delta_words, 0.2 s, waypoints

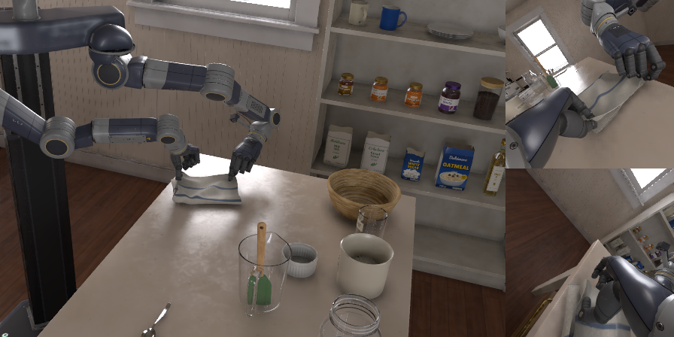R -152 885 1543, 15 99 -3, 17 0 98, 25, tips 17 19 107, 16 75 107, 6 43 74, -10 40 66, -22 39 59. L 0 883 1549, -29 91 -29, 29 37 88, 0, tips 15 -40 125, 17 -52 126, 6 -45 63, -10 -43 56, -22 -42 51. Camera 904, 4 48 88, 100 -7 0

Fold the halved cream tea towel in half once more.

R down 3 away 21 tipaway 4 ccw 1t500500500i500500500m500500500l500500500 L right 0t506457474i510543471m500500500r500500500l501501500
